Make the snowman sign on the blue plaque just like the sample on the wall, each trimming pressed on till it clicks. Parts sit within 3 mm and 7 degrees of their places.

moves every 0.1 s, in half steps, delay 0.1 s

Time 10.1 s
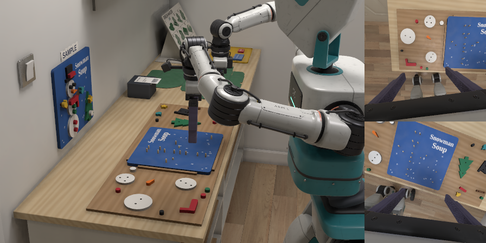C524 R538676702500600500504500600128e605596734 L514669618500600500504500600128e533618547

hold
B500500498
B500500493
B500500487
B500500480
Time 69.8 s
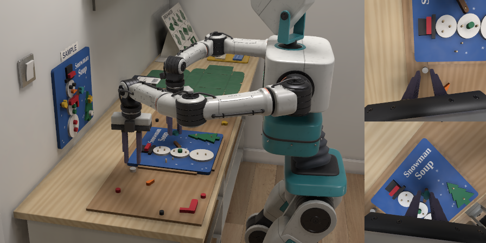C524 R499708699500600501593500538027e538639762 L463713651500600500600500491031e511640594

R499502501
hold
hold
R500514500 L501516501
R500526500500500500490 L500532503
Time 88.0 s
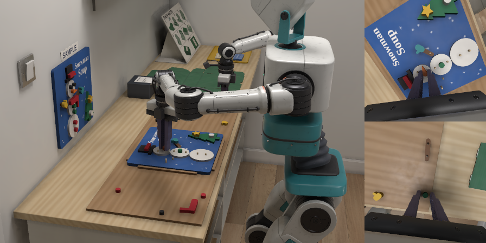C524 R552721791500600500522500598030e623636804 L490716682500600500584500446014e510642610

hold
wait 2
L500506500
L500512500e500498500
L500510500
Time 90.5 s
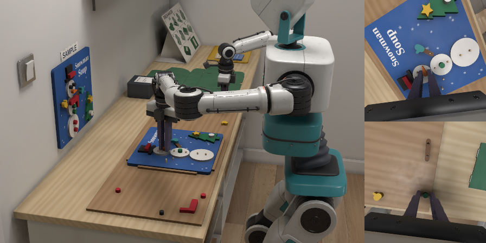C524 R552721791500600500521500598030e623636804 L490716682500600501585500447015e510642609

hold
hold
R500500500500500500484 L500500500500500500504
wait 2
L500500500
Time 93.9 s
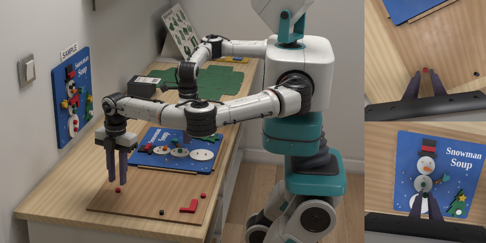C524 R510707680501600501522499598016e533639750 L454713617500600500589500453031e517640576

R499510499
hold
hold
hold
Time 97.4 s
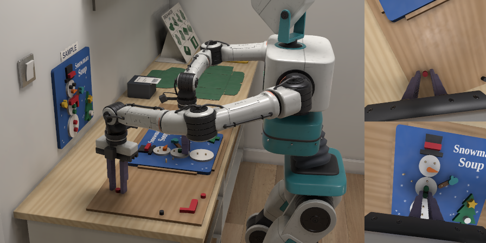C524 R509716678500600500522500598016e533644748 L454721617500600500589500454031e517643577

hold
hold
hold
hold
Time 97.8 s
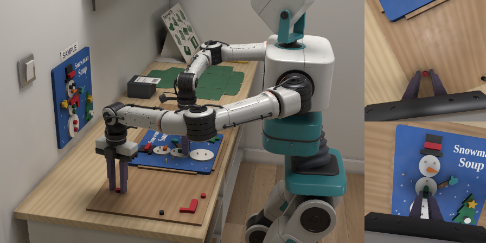C524 R509716678500600500522500598016e533644748 L454721617500600500589500454031e517643577

R500498500500500500514 L500500500500500500483
R500498500500500500505
hold
hold
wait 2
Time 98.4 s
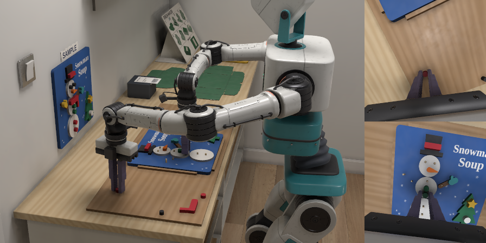C524 R509716678500600500522500598021e533644748 L454721617500600500589500454017e517643577

R500490500 L500492500
R500468500e499476504 L500478500
R497460509 L506460505
R492470523500502500500 L519448515e500472492
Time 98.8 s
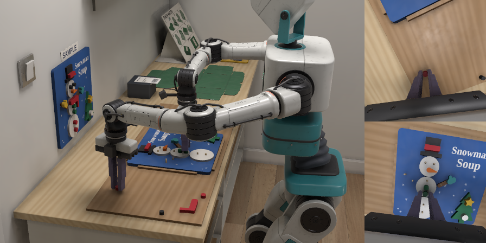C524 R509713678500600500522500598021e533642749 L454719617500600500589500454017e517643577

R485484549499504499507 L540446534
R472494580500508500500 L566456558
R463498605500510500500 L585472573
R460500613500510500500e535496571 L592488577
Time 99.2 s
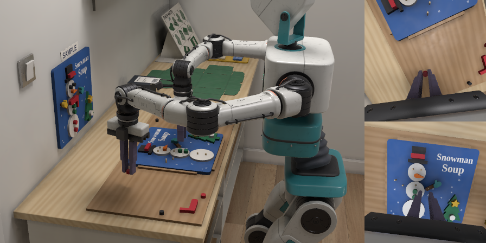C524 R504708691500600500526500597028e536640757 L465707627499600500589501454017e518638574

R462502615500510500500e535494562 L592498580
R460502613500510500500e536492558 L595502583
R459502615500512500500 L595502583
R459498615501512501500 L594500581
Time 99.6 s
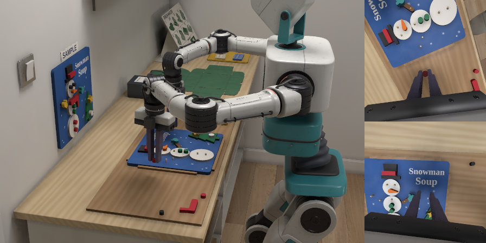C524 R495709716500600499533501594028e544639772 L485707645499600500589501454017e517637576

R460498613501510501500 L594498581e481492550
R462502615503510500500 L595500580
R460502613501510499500 L592500580
R462504609500510500500 L591502579
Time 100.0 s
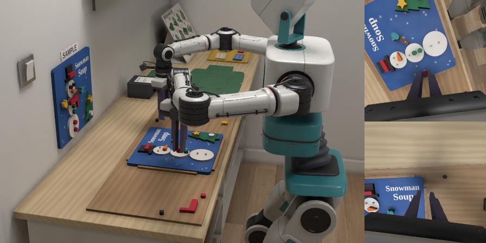C524 R486708741500600500541500591028e550638779 L505706663499600500589501454017e513636586

R468512590501510501500 L576502565
R478526562 L550502543
R487526532501502501500 L526506522
R495514512 L509512508
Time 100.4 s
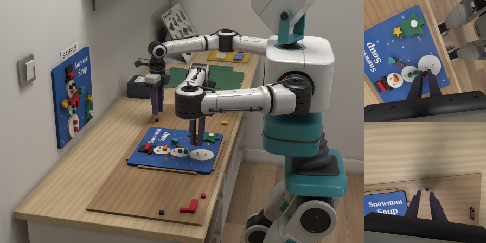C524 R480712758501600499546500589028e551640781 L519707675499600500589501454017e510637600

L501512501
L500506500
L500502500
hold
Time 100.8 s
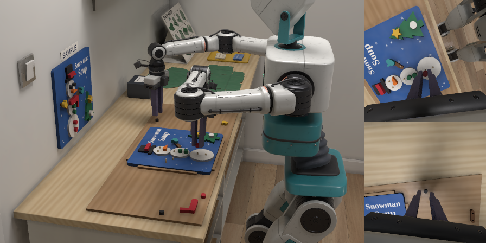C524 R479713759500600500546500589028e551641781 L520709676500600500589500454017e510639601

hold
R499516501 L500514500
R497532506500502500500e500510497 L500528500500500500492
R499536504e500510497 L500526500500500500492
R499528501e500510497 L500518500500500500492
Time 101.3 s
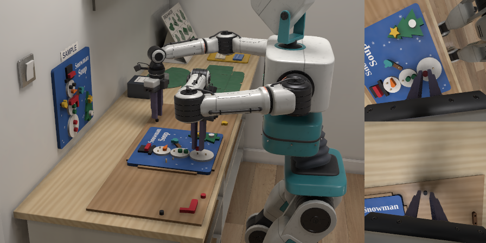C524 R479717760500600500547500588028e551642780 L520713676500600500589500454017e510640601

R501518499e499504499 L500514500
R500510500e500500500 L500512500
R500504500e500502500
R500502500
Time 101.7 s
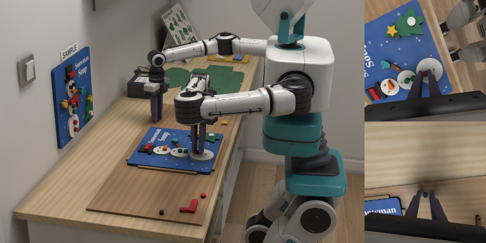C524 R479721760500600500547500589028e550643780 L520716676500600500589500454016e510642601

hold
hold
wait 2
L500506500
L500512500
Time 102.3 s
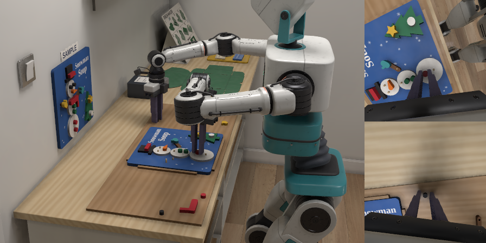C524 R479721760500600500547500589028e550644780 L520716676500600500589500454016e510642601

L500510500
L500510500
hold
hold
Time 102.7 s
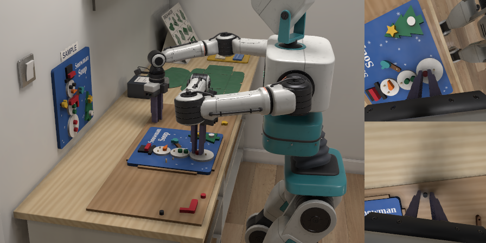C524 R479721759500600500547500589028e550644780 L520716676500600500589500454016e510642601

L500504500
L500498500
hold
hold
hold
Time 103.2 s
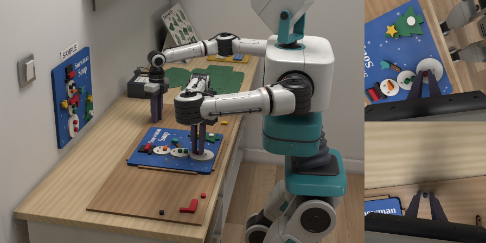C524 R479721760500600500547500589028e551644780 L520716676500600500589500454016e510642601

hold
R500500500500500500484 L500498500500500500515
L500498500500500500505
hold
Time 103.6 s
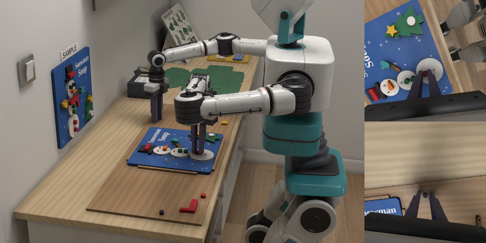C524 R479721760500600500547500589028e551644780 L520716676500600500589500454016e510642601

hold
hold
hold
R500498500 L500498500
R500484500 L500480500
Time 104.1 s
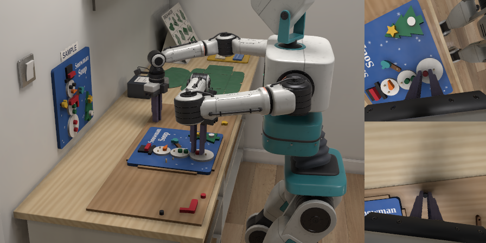C524 R479721760500600500547500589013e551644780 L520716676500600500589500454021e510642601

R500468497 L500462497
R501454484 L499464486500490500500
R503446465 L499476466500478500540
R506452429 L496490434500458500540
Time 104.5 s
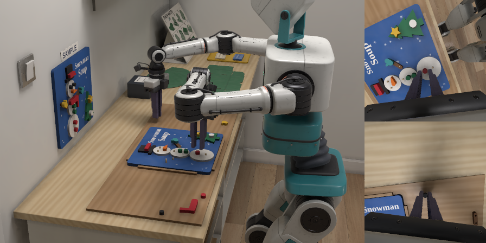C524 R479715758500600500547500589013e551641780 L520710674500600500590500457021e510639600

R506462399 L492498405500438500540e522496403
R507480384 L492500391500428497540e533492391
R507494378e463494455 L491502389500426497533
R508500379 L493502387499426499500
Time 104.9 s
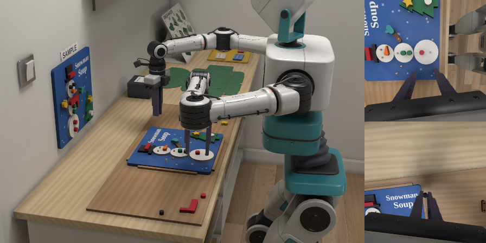C524 R481707739500600500547500589013e546638775 L519708656500600501600500498065e515638580

R508496379 L491498386497426500500
R509500378 L491498386499426499500e577490399
R508502379 L491500386499426499500
R507502384 L491502386499426499500
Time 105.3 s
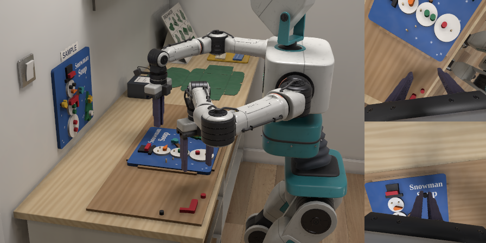C524 R483707712500600500547500589013e538637763 L517708631500600501586500552079e530638557

R509502391 L493502387499426499500
R504502419 L492502391497428500500
R502504450 L493508398497432500500
R501510479 L494520424500450500500
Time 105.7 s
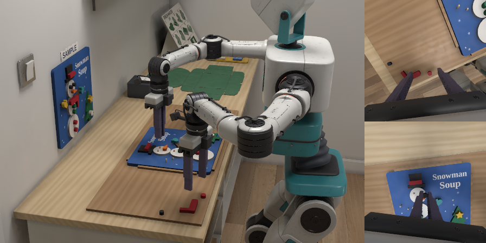C524 R485707689500600500547499588013e533638747 L516709606500600501545499590079e552637540

R500512494 L495528452500470500500
R500510500 L498520479497486500500
hold
L500500500
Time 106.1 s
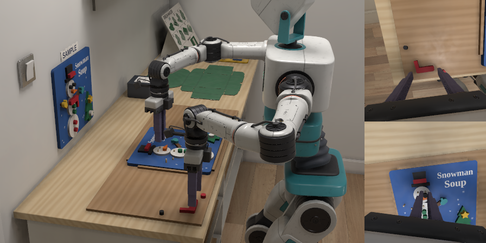C524 R485709686500600500547500588013e532640745 L515713595500600501519499598079e562637536

hold
R499502501 L500502500
R499514501 L499518501
R500524500500500500493 L499532501500502500500
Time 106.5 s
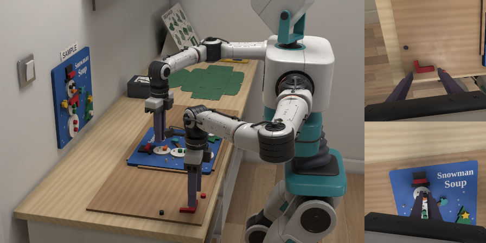C524 R485709687500600500546500589013e532640745 L515714595500600500519500598079e562637536

R500524500500498500493 L500534500
R500518500500498500493 L500526500
R500514500 L501518501
R500512500 L500512500
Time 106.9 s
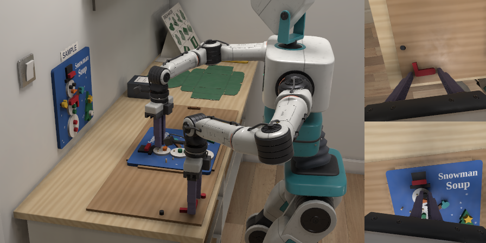C524 R485714687500600500546500589013e532642745 L515720595500600500520500598079e561638537

hold
R500502500
hold
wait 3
R500506500
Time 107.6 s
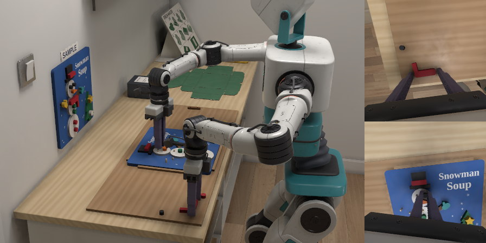C524 R485716687500600500546500589013e532643745 L515721595500600500520500598079e560639537

R500512500
R500510500
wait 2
R500504500
R500498500
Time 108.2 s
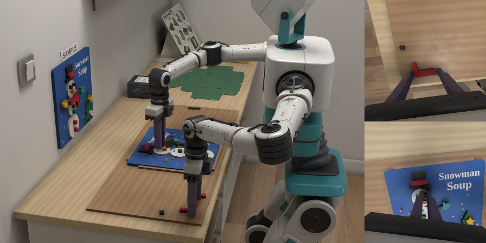C524 R485716687500600500546500589013e532644745 L515721595500600500520500598079e560639537

hold
hold
hold
R500498500501500501515 L500500500500500500484
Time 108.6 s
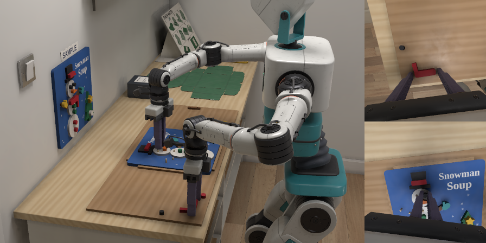C524 R485716687500600500546500589013e532644745 L515721595500600500520500598079e560639537

R500498500501500501505
hold
hold
hold
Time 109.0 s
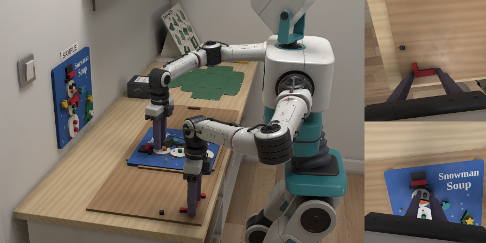C524 R485716687500600500546500589024e532643745 L515721595500600500520500598066e560639537

hold
R500490500 L500492500
R500470500e499480501 L500478500
R503460508e502476513 L499460507500506500500
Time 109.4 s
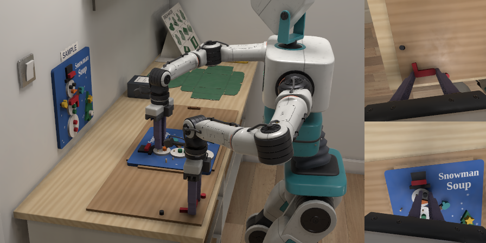C524 R485715687500600500546500589018e532643745 L515721595500600500520500598066e561639537

R508470524e507478528 L498448514500516500500
R516484550499496499509 L493448531500534500500
R526494584499492499500 L489458553500556500500e447490522
R534498605500490500500 L488472568499570499500
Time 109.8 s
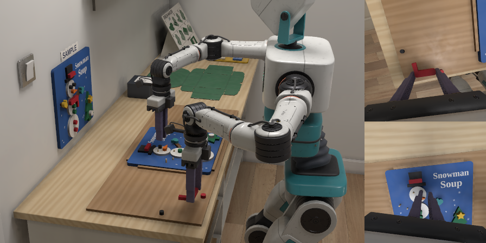C524 R487708692500600500545500589018e534639751 L514711598500600500533500594066e558638537

R538502615501490499500 L486488574499576499500
R538502615500490497500 L486498574500578500500
R538500615500490497500 L486500574501578501500
R540500616501490499500 L486500574501578501500
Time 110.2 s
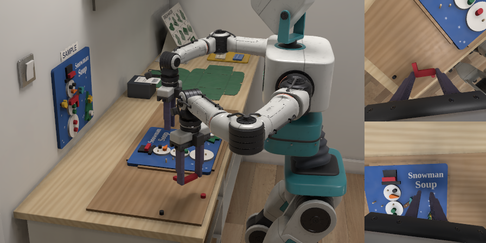C524 R494708716500600500538501593027e544639773 L511707614500600500578500562066e543637546

R538500617501490499500e574492574 L486500574500578500500e439498558
R537500616501490499500e576492565 L486500574500578500500e441494560
R538500615501490499500e576494557 L485500576501580501500
R538500615501490499500e577496549 L486500574501580501500
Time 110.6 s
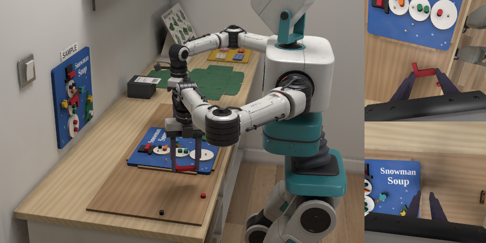C524 R501708739499600500532500595027e560638790 L508707628500600499599500515066e529637558

R538500615500490500500e578496542 L486500574500578500500
R537500616500490500500 L486500574500578500500
R538500617501490499500 L486500574501578501500
R538502615501490499500 L486500574503578500500
